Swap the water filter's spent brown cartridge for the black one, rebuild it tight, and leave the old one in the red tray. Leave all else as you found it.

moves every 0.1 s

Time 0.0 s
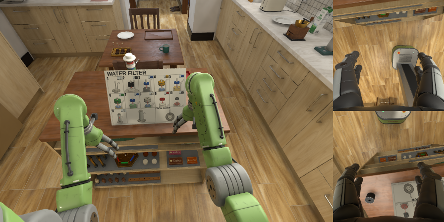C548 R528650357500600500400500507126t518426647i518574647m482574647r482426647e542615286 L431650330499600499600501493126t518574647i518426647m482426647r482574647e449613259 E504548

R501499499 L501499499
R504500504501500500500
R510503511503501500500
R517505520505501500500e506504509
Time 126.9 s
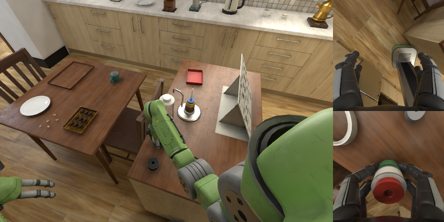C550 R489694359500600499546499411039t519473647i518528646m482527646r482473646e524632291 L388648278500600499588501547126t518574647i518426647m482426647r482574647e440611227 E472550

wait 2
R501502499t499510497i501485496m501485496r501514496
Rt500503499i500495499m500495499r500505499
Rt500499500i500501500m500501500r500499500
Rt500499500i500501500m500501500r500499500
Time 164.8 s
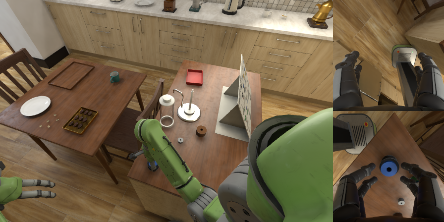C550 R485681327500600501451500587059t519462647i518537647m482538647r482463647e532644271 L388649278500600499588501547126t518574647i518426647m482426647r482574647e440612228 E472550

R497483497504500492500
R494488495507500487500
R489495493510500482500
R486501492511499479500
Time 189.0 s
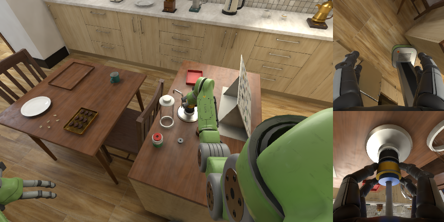C550 R535676411490589545403501477041t519472646i518529646m482528646r482472646e540630307 L388649278500600499588501547126t518574647i518426647m482426647r482574647e440613228 E472550

hold
Rt499510498i501485496m501485496r501514497
Rt500503499i500495499m500495499r500505499
Rt500499500i500501500m500501500r500499500
Rt500499500i500501500m500501500r500499500
Rt500498500i500502500m500502500r500499500
Rt500498500i500502500m500502500r500498500
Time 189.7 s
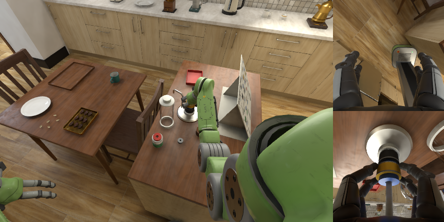C550 R535676411490589544403501477045t519470646i518531646m482530646r482470646e540630307 L388649278500600499588501547126t518574647i518426647m482426647r482574647e440613227 E472550

Rt500494500i500506500m500506500r500494500
Rt499494500i500506500m500507500r500492500
Ri500504500m500505500r500494500
Rr500497500
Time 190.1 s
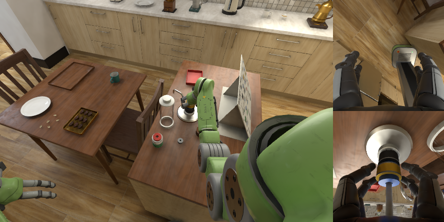C551 R535677411490589544403500477057t519464646i518537646m482536646r482463646e540630307 L388649278500600499588501547126t518574647i518426647m482426647r482574647e440613227 E472550

hold
hold
hold
R501491495
R502481491
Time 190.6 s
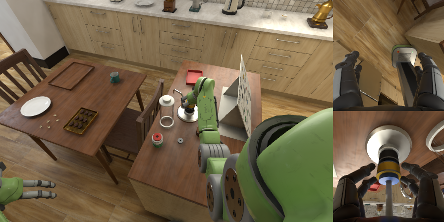C551 R536674410490589545403500478058t518463646i518537646m482537646r482463646e540630306 L388649278500600499588501547126t518574647i518426647m482426647r482574647e440613227 E472550

R503473487i500500501
R504470485
R504470484
R503473485
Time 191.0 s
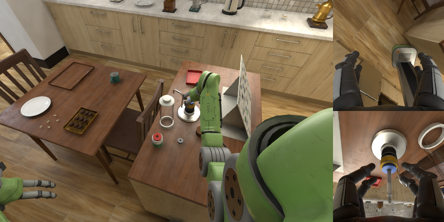C550 R537662404490589545403501478058t518463646i518537647m482537646r482463646e540630303 L388649278500600499588501547126t518574647i518426647m482426647r482574647e440613227 E472550

R500479483498500500500
R498485478496500500500
R492490467494500499500
R486494458491500498500
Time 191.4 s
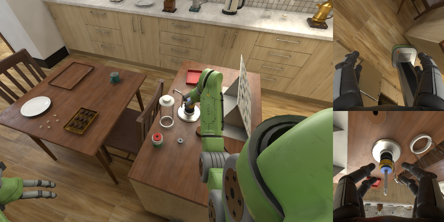C551 R535657393491591540402500478058t518463646i518537647m482537646r482463646e539630298 L388649278500600499588501547126t518574647i518426647m482426647r482574647e440613227 E472550

R477501453489500498500
R469507453488500497500
R463511459486500497500
R459514465485500497500
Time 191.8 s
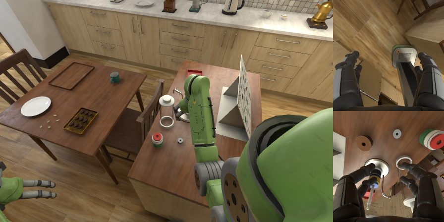C550 R522660376495597524402500478058t518463646i518537647m482537646r482463646e536630291 L388649278500600499588501547126t518574647i518426647m482426647r482574647e440613228 E472550

R457517472486500497500
R456519477487500498500
R454519480488500498500
R453518481489500498500
